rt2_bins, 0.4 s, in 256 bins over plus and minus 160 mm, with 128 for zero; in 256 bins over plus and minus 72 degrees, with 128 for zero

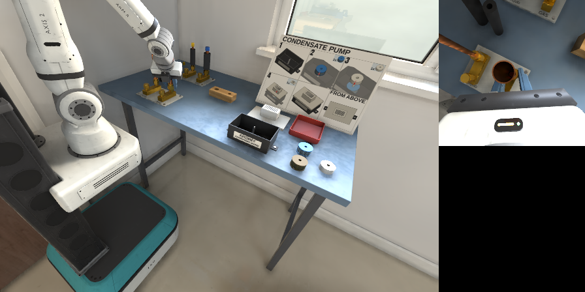R 412 -33 856, 43 28 -86, 54 -84 0, 27. Camera -177 -624 1222, 67 36 -64, 54 -84 9

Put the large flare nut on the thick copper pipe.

0 128 128 128 128 128 128 163
